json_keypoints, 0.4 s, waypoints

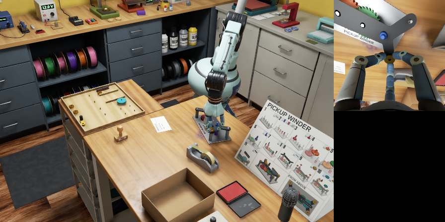R 116 -611 884, 0 -1 -100, 64 -77 0, 20, tips 0 -17 147, 16 8 146, -15 12 146. Base. Camera 527 -1807 1824, -40 73 -56, 88 48 1
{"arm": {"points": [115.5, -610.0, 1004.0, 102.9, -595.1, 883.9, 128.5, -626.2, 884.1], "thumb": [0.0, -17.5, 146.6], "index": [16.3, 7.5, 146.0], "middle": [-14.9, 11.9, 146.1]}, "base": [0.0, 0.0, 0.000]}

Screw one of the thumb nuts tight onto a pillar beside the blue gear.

{"arm": {"points": [114.5, -610.1, 1004.8, 108.7, -600.6, 884.7, 121.8, -620.5, 884.9], "thumb": [1.0, 6.1, 132.7], "index": [-14.9, -3.0, 125.2], "middle": [10.4, -12.6, 124.6]}, "base": [-0.4, 0.4, 0.000]}
